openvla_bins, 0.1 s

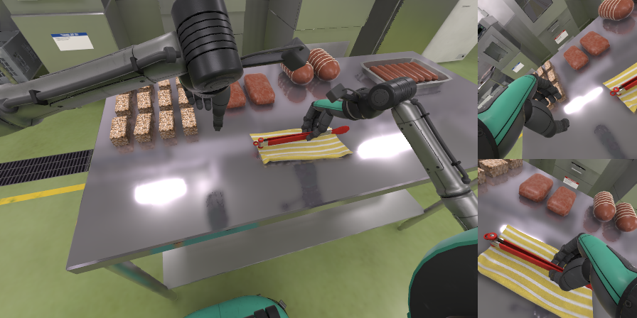R 195 -72 574, -27 66 70, -21 -75 63, 5, tips 16 34 123, 20 55 125, 4 55 123, -12 59 120, -28 66 109. L -47 -90 406, -7 53 84, 20 84 -51, 42, tips 15 -18 124, 21 -75 126, 4 -75 126, -13 -75 121, -27 -78 110. Camera 426, 4 -64 -77

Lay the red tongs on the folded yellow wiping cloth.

128 130 130 128 128 128 0 128 128 128 128 128 128 128 128 128 128 128 128 128 128 128 128 128 128 128 128 128 111 128 128 128 128 128 128 128 128 128 128 128 128 128 128 128
